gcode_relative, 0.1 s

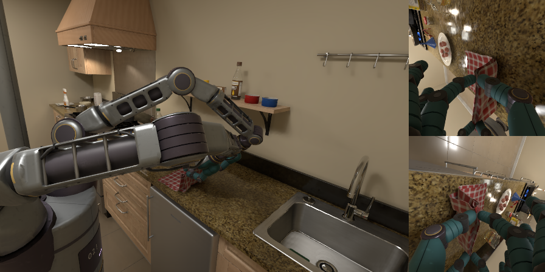R 486 404 140, -52 55 -65, -59 32 74, 1, tips 0 -16 232, 37 124 232, 0 13 234, -37 124 232. L 600 542 138, -59 46 -66, 52 -41 -75, 0, tips 0 15 232, 37 -125 232, 0 -13 235, -37 -125 232. Camera 541 -620 669, 2 95 -31, 100 0 7

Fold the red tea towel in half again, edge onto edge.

T1 G91 G1 X9.5 Y-7.2 Z-11.4 A0.2 B0.8 C0.1 S0.0
T2 G91 G1 X9.8 Y-7.5 Z-11.1 A0.0 B0.0 C0.0 S0.0
